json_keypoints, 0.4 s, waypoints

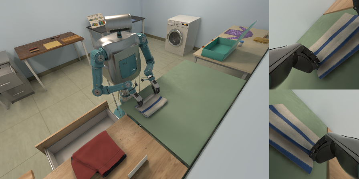R 377 -115 843, 9 -1 -100, 99 -5 9, 1, tips 15 41 122, 19 58 125, 3 55 124. L 376 112 843, 9 0 -100, -100 3 -9, 0, tips 16 -40 123, 24 -52 126, 5 -51 125. Base. Camera 963 -638 1745, -58 47 -67, 68 73 -7
{"right": {"points": [366.3, -114.1, 962.3, 366.4, -114.9, 841.9, 387.1, -115.9, 843.7], "thumb": [15.1, 40.8, 122.4], "index": [18.7, 57.8, 124.6], "middle": [3.1, 55.5, 124.4]}, "left": {"points": [365.4, 112.0, 962.9, 366.0, 111.8, 842.5, 385.9, 111.2, 844.3], "thumb": [15.7, -40.3, 123.5], "index": [23.6, -52.5, 125.6], "middle": [4.6, -50.7, 124.9]}, "base": [0.0, 0.0, 0.000]}

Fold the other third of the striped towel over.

{"right": {"points": [387.8, -116.6, 962.3, 388.6, -116.1, 841.9, 408.5, -117.3, 843.7], "thumb": [18.1, 62.9, 112.3], "index": [19.5, 40.8, 117.4], "middle": [4.1, 47.2, 120.5]}, "left": {"points": [384.2, 111.2, 962.1, 384.8, 111.0, 841.7, 404.7, 110.4, 843.4], "thumb": [18.1, -65.5, 111.2], "index": [18.9, -33.4, 116.4], "middle": [4.9, -41.7, 119.9]}}
